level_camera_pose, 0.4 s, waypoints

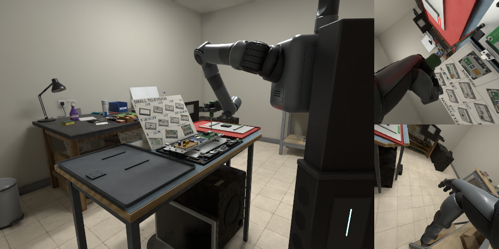R 983 187 1139, 0 100 0, -20 0 98, 96, tips 17 -26 116, 31 121 114, 6 122 115, -20 122 111. L 85 192 1274, -99 13 4, -5 -9 -99, 0, tips 23 -35 94, 25 -43 67, 6 -38 67, -13 -34 58. Base. Camera 370, 0 22 98, 100 1 0
R746547535500600500480500598096t500500500i500500500m500500500r500500500 L521548568401513504495491401000t500500500i500500500m500500500r500500500 B500500500

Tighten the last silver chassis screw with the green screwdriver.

Rt500497498i500500501 L522548575409512540459491409000t500499500i500498497m500498495r500500497
